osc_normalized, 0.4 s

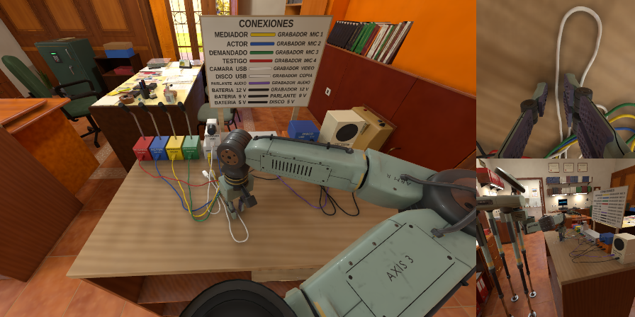R 550 5 20, 0 0 -100, -50 87 0, 22. Base. Head 0 41. Camera 240 0 505, 75 0 -66, 0 -100 0

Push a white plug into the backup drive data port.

[-0.001, -0.001, -0.012, 0.000, 0.000, 0.000, 1.00, 0.000, 0.000, 0.000, 0.000, 0.000]
